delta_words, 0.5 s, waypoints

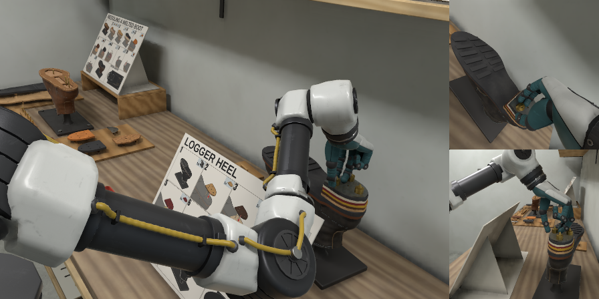R 253 421 741, 1 100 -1, 64 0 76, 20, tips 15 28 125, 24 64 125, 6 63 125, -10 41 60, -21 40 54. Base. Camera 658, 2 44 90, 100 -4 0

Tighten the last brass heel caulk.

R away 2 ccw 51 tipleft 1 open 1t500501499i500500500m500501500r500499506l501499504 B500500500
